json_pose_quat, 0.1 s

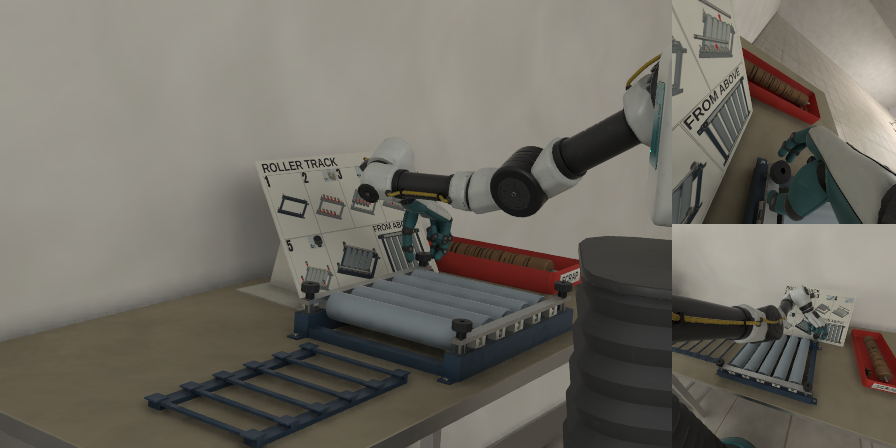R 427 -617 89, 0 0 -100, -70 -72 0, 48, tips 15 15 124, 24 78 125, 6 78 125, -10 41 64, -22 39 57. Base. Camera 219 1360 532, 19 -96 -19, -98 -20 5
{"arm": {"position": [0.427, -0.617, 0.089], "rotation": [0.000, 0.926, -0.376, 0.001], "gripper": 0.048, "thumb": [0.015, 0.015, 0.124], "index": [0.024, 0.078, 0.125], "middle": [0.006, 0.078, 0.125], "ring": [-0.010, 0.041, 0.064], "little": [-0.022, 0.039, 0.057]}, "base": [0.000, 0.000, 0.000]}

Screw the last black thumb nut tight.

{"arm": {"rotation": [0.000, 0.953, -0.303, 0.001], "ring": [-0.010, 0.041, 0.065], "little": [-0.021, 0.039, 0.058]}}
